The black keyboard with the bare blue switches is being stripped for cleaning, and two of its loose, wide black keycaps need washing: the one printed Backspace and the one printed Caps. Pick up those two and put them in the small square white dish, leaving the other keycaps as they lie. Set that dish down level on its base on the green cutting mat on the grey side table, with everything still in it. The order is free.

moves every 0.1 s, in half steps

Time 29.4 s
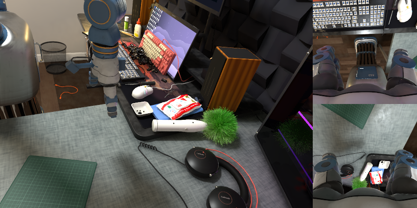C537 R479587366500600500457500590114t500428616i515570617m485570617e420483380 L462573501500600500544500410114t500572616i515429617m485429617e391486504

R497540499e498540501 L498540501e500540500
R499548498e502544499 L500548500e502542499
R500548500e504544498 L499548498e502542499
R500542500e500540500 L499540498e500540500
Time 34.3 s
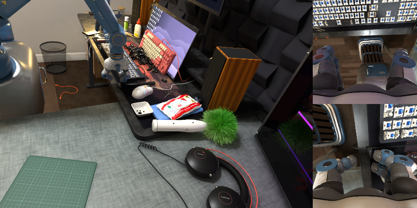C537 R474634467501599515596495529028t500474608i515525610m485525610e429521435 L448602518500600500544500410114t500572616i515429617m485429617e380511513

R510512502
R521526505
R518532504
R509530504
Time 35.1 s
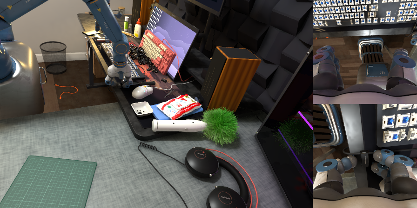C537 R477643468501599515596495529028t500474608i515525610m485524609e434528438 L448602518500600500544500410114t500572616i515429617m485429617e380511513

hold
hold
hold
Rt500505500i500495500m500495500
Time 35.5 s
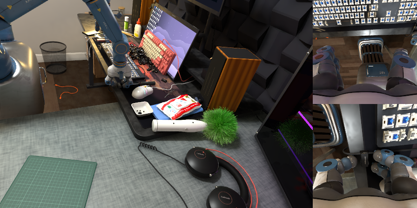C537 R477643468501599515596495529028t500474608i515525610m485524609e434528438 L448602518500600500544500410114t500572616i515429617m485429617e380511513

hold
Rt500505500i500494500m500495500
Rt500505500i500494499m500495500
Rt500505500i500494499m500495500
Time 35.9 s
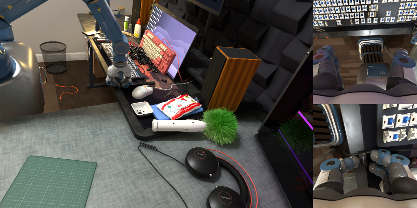C537 R477643468501599515596495529017t500479608i515519610m485519609e434528438 L448602518500600500544500410114t500572616i515429617m485429617e380511513

Rt500499500i500494500m500495500
Rt500498500i500495500m500501500
Ri500494502m500501500
Ri500493502
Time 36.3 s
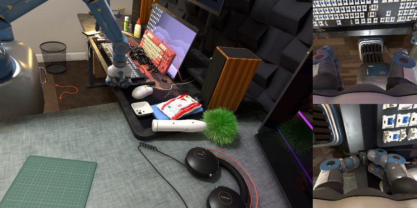C537 R477643468501599515596495529014t500479608i515514610m485517609e434528438 L448602518500600500544500410114t500572616i515429617m485429617e380511513

Ri500493501
Rt500501500i500498499
Rt500503499i500499498m500499500
Rt500504498i500498497m500498499
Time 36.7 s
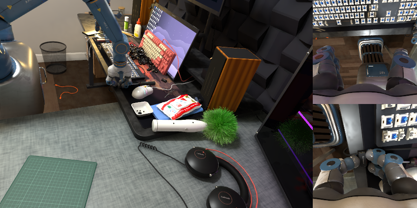C537 R477642468501599515596495529012t500479608i515511611m485518609e434528437 L448602518500600500544500410114t500572616i515429617m485429617e380511513

hold
Ri500497498m500498499
hold
hold
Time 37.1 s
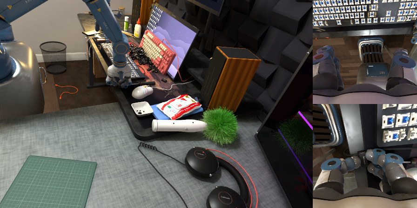C537 R477643468501599515596495529010t500481607i516511610m485516608e434528437 L447602518500600500544500410114t500572616i515429617m485429617e380511513

hold
hold
hold
hold
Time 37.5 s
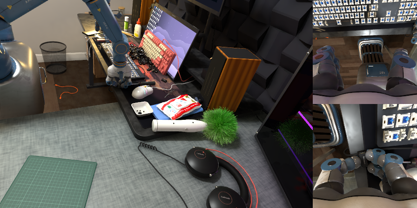C537 R477643468501599515596495529010t500481607i516510610m485516609e434528438 L447602518500600500544500410114t500572616i515429617m485429617e380511513

hold
hold
hold
R500492500
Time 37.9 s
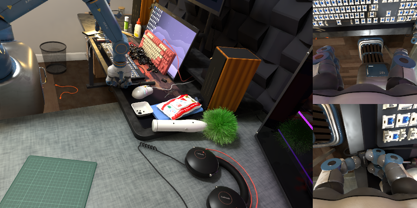C537 R477642468500599515596495529010t500481607i516510610m485516609e434528438 L448602518500600500544500410114t500572616i515429617m485429617e380511513

R500484500
R500478500
R500476500
R502474499i499498500
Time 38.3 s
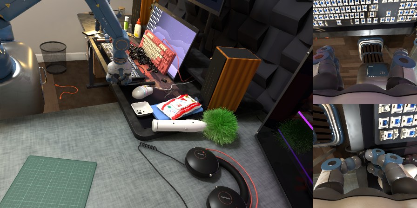C537 R477638468501599515596495529009t500481607i516510610m485516608e432526437 L448602518500600500544500410114t500572616i515429617m485429617e380511513

R500474500
R500484500m500499500
R500494500i500498499
hold
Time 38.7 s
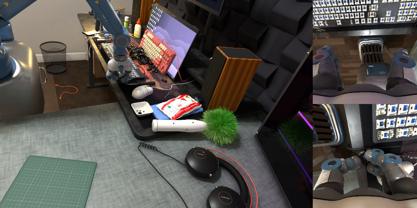C537 R477635468501599515596495529008t500481606i515509611m485515608e431524436 L447602518500600500544500410114t500572616i515429617m485429617e380511513

Rt500501500
R503500496i500498500
R514504484501502493500
R527510473501504484500m500499500
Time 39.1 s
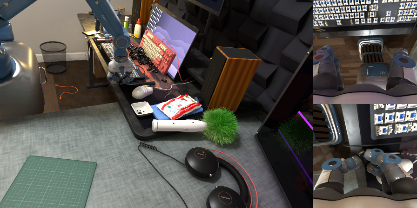C537 R480636466505599515596491528007t500482607i516508611m485515608e431524435 L448602518500600500544500410114t500572616i515429617m485429617e380511513

R527514470502504486500t500501500
R522518477502504490500
R513518486502502495500i499498499
R504516495t500501500m500499500
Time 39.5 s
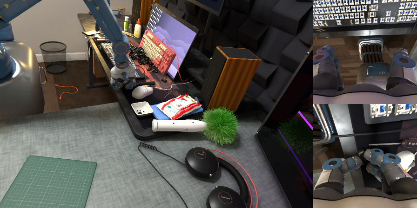C537 R484640461511598516595485526006t500482607i515508612m485514608e434525433 L448602518500600500544500410114t500572616i515429617m485429617e380511513

R500510500i499497498
hold
Rt500502499i500497498
hold
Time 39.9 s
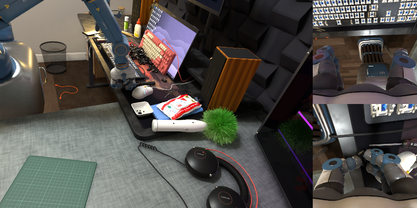C537 R484640461511598516595485526006t500482607i515508611m485514608e434526433 L447602518500600500544500410114t500572616i515429617m485429617e380511513

Rt500501499i500498498
Rt500501500i500499500
Rt500499500i500501500m500501500
Rt500498500m500502500
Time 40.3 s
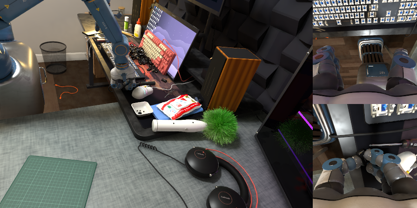C537 R484640462511598516595485526006t500482607i515508612m485514608e434526433 L447602518500600500544500410114t500572616i515429617m485429617e380511513

Rt500497500i500504499m500503500
Rt500497500i500504498m500503500
Rt500494500i500509498m500506500
Rt500492501i500513500m500508501
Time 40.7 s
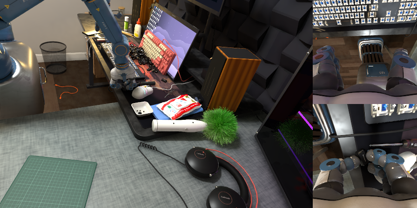C537 R484641462511598516595485526015t500478607i515513609m485518608e434526433 L448602518500600500544500410114t500572616i515429617m485429617e380511513

Rt500494501i500512500m500508501
Rt500497501i500510500
hold
hold
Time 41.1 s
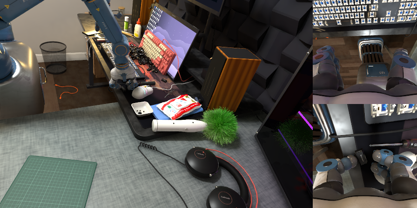C537 R484641462511598516595485526028t500473608i515524609m485524609e434526433 L448602518500600500544500410114t500572616i515429617m485429617e380511513

hold
hold
R498500496491488505500
R497500495483474506500
R495504496480470508500
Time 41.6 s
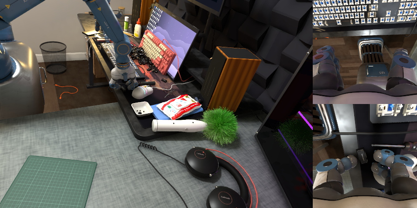C537 R484641461507599511593489536029t500473608i515525609m485525609e434527436 L448602518500600500544500410114t500572616i515429617m485429617e380511513

R495506496482472509500
R496510497488480506500
R496514497493490504500
hold
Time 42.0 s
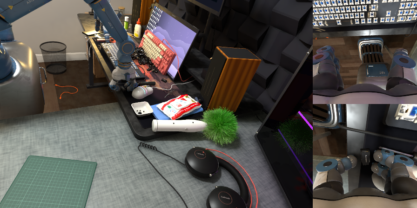C537 R483643460501600501586498551029t500474608i515525609m485525609e435531440 L448602518500600500544500410114t500572616i515429617m485429617e380511513

R500502500
hold
hold
Rt500505500i500495500m500495500
hold
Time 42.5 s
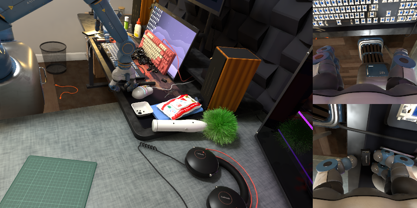C537 R483643460501600501586499551027t500474608i515525609m485524609e435531440 L447602518500600500544500410114t500572616i515429617m485429617e380511513

Rt500505500i500495500
Rt500505500i500495500m500495500
Rt500505500i500495500m500495500
Rt500505500i500495500m500495500
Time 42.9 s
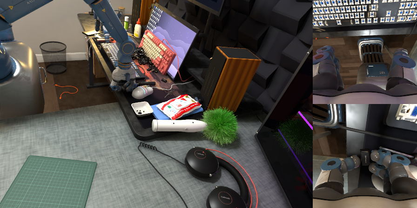C537 R483643461501600501586498551016t500480608i515519609m485519609e435531440 L447602518500600500544500410114t500572616i515429617m485429617e380511513

Rt500505500i500495500m500495500
Rt500505500i500495500m500495500
Rt500501500i500500499m500499500
Rt500502498i500499499m500499499
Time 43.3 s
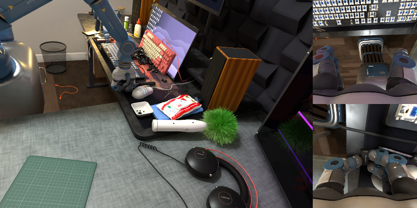C537 R483643461502600501586498551010t500483609i515516610m485516610e435531440 L447602518500600500544500410114t500572616i515429617m485429617e380511513

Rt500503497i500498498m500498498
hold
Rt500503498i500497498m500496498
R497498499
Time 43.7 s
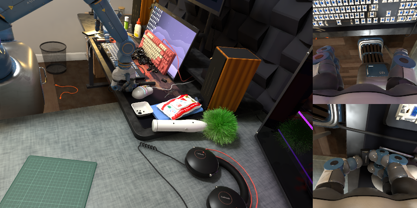C537 R483643461502600501586498551010t500484608i515517609m485517610e435531440 L447602518500600500544500410114t500572616i515429617m485429617e380511513

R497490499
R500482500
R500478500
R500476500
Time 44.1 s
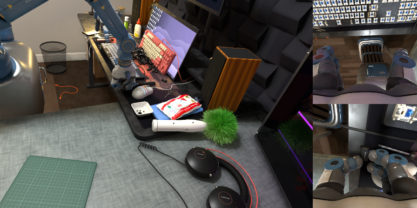C537 R483640461501600501586498551007t500485607i515515609m485515609e434529439 L448602518500600500544500410114t500572616i515429617m485429617e380511513

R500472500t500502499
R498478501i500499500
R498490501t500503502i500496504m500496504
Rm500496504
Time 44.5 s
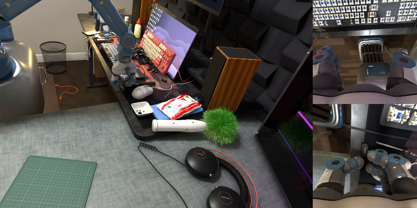C537 R483636461501600501586498551003t500487606i515513609m485513609e432526438 L447602518500600500544500410114t500572616i515429617m485429617e380511513

Rt500503502i500495503m500495503
Rt500504500i500494499m500494499
R499500503499508498500t500493500i500505498m500506498
R500502504501520497500t500488499i500513499m500510496
